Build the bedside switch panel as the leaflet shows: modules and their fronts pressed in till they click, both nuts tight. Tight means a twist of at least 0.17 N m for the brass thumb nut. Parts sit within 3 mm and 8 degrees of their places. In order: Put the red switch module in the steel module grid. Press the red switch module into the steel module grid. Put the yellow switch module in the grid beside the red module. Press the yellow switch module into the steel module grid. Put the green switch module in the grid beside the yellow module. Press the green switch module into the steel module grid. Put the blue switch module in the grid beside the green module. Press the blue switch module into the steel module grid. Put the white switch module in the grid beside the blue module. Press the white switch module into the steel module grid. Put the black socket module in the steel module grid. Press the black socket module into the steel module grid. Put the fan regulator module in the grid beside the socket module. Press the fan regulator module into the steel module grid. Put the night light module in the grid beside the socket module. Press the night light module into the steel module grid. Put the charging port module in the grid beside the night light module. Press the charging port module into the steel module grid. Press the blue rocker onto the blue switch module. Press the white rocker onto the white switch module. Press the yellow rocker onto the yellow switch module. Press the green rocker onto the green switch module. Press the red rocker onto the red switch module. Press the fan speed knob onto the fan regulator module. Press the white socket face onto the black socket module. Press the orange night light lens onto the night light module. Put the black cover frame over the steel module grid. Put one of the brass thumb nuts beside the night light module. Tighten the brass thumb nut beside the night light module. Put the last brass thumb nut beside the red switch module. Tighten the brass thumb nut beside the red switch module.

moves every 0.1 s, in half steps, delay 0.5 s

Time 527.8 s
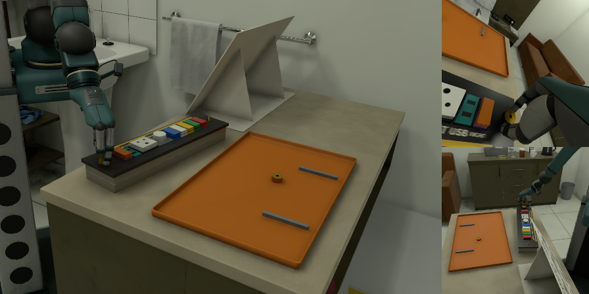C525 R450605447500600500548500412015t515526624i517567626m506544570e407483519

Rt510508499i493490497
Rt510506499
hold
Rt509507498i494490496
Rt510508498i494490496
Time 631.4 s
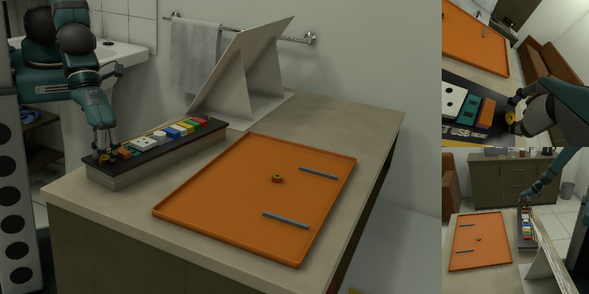C525 R451605448501600498549498413002t503534624i528557625m507544570e407483519

Rt514514496
Ri496488495
hold
Rt502499500i499503500
Rt501496500i502506500
Rt500497500
Rt498499500i503502500
Rt496502500i504498500
Rt495504500i505496500
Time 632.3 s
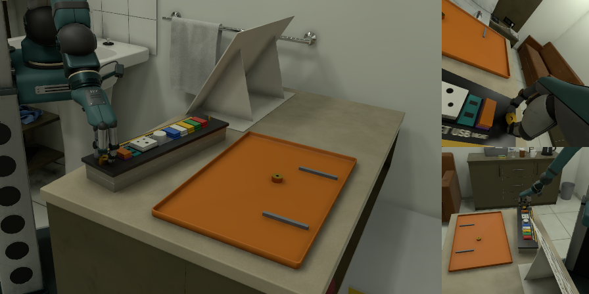C525 R451605448501600498549498413005t505532624i523559625m507544570e407483519

Rt497505500i504496500
Rt502507500i500494499
Rt508512499i494488497
Rt512515498i492485495
Rt514511499i493488496
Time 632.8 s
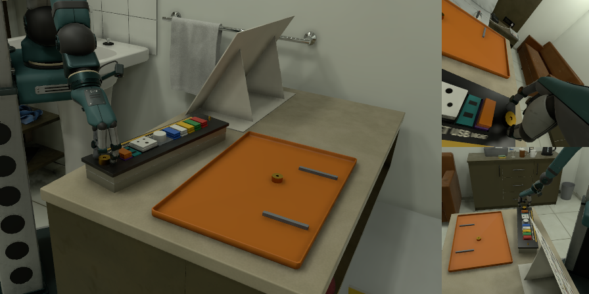C525 R451605448501600498549498413010t504529624i527563625m507544570e407483519

Rt514511498
Ri495489496
hold
hold
hold
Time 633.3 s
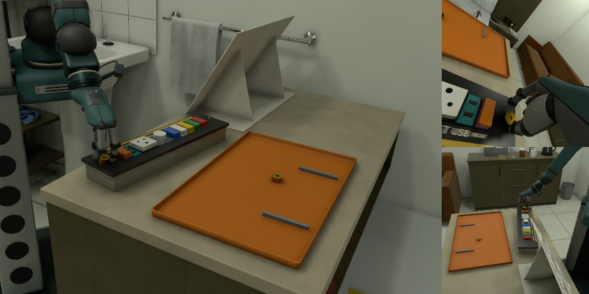C525 R451605448501600498549498413002t503534625i528557625m507544570e407483519

Rt513513497i495488495
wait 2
Rt509516496i496487494
Rt505509498i499494497
Rt499500499i503502499
Rt498497500i503504500
Rt502496500i500506500
Rt507495500i495506500
Rt510495500i490505500
Rt510497500i490503500
Rt499501500i500500501m500500501
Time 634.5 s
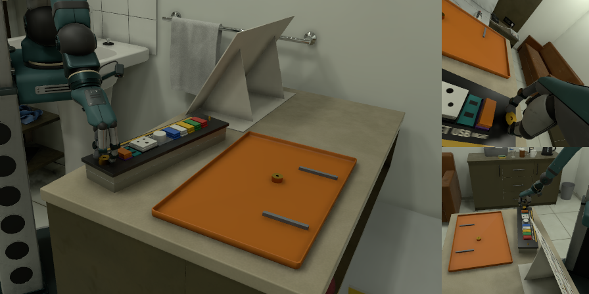C525 R451605448501600498549498413004t504533624i526559625m507544570e407483519

Rt502500500i497501501m500499504
Rt502500500
Rt504506500i496498500
Rt502505500i499495500
Rt501500500i500494500
